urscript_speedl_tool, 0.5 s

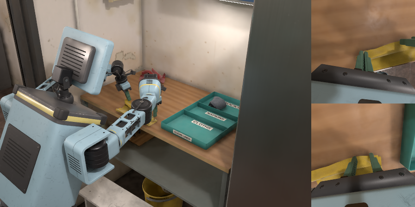R -20 942 1640, 3 100 3, 74 0 -67, 37. L -158 905 1752, 27 96 8, 42 -4 -91, 2. Base. Camera 969, 0 47 88, 100 0 0

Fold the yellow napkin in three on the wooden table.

speedl(in_tool([-0.002, -0.006, 0.013, 0.00, 0.00, 0.00]), a=5) # right
rq_move(169) # right
speedl(in_tool([0.000, 0.000, 0.000, 0.00, 0.00, 0.00]), a=5) # left
rq_move(252) # left
set_base([0.000, 0.000, 0.000])
